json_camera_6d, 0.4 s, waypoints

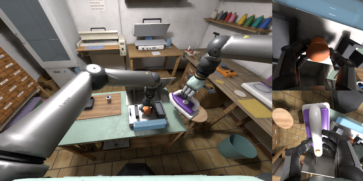R 333 33 577, 0 70 71, -86 37 -36, 22, tips 0 -21 145, 23 18 146, 0 18 146, -23 18 146. L 86 150 706, 0 70 71, -95 21 -21, 53, tips 0 36 144, 23 -27 147, 0 -35 146, -23 -23 146. Base. Camera 714, 0 -70 -71
{"right": {"position": [0.333, 0.033, 0.577], "rotation": [0.518, 0.610, -0.600, -0.856, 0.369, -0.363], "gripper": 0.022, "thumb": [0.000, -0.021, 0.145], "index": [0.023, 0.018, 0.146], "middle": [0.000, 0.018, 0.146], "ring": [-0.023, 0.018, 0.146]}, "left": {"position": [0.086, 0.150, 0.706], "rotation": [0.297, 0.681, -0.670, -0.955, 0.209, -0.211], "gripper": 0.053, "thumb": [0.000, 0.036, 0.144], "index": [0.023, -0.027, 0.147], "middle": [0.000, -0.035, 0.146], "ring": [-0.023, -0.023, 0.146]}, "base": [0.000, 0.000, 0.000]}

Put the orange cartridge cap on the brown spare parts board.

{"right": {"position": [0.333, 0.031, 0.575], "rotation": [0.518, 0.610, -0.600, -0.856, 0.369, -0.362], "gripper": 0.007, "thumb": [0.000, 0.009, 0.130], "index": [0.023, 0.002, 0.140], "middle": [0.000, 0.002, 0.140], "ring": [-0.023, 0.002, 0.140]}, "left": {"position": [0.082, 0.113, 0.667], "rotation": [0.311, 0.677, -0.667, -0.950, 0.218, -0.222], "gripper": 0.038, "thumb": [0.000, 0.004, 0.133], "index": [0.023, -0.008, 0.141], "middle": [0.000, -0.017, 0.142], "ring": [-0.023, -0.006, 0.140]}, "base": [0.000, 0.000, 0.000]}
